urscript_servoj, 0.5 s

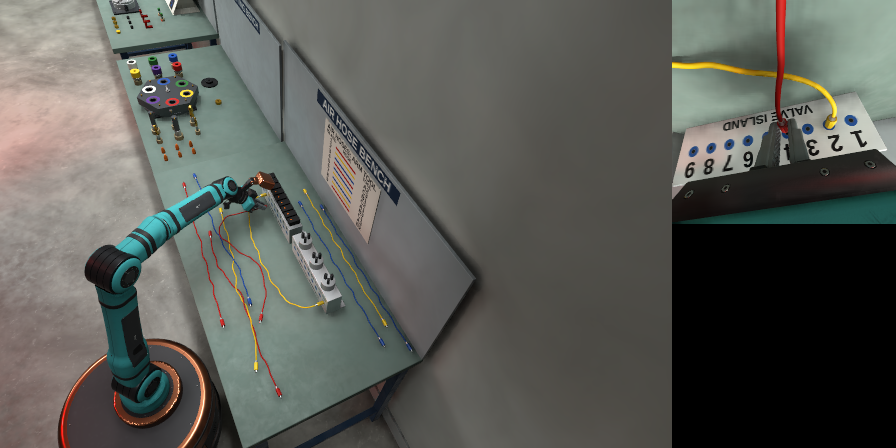R joints -27 8 101 -39 42 62, 802 270 60, 66 -14 -74, 21 98 0, 12. Base. Camera 204 -811 1450, 45 45 -77, 78 -62 9
servoj([-0.4683, 0.1475, 1.7674, -0.6806, 0.7325, 1.0770])
rq_move(227)
set_base([0.000, 0.000, 0.0000])

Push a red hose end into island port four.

servoj([-0.4620, 0.1543, 1.7586, -0.6758, 0.7302, 1.0675])
rq_move(255)
set_base([0.000, 0.000, 0.0001])
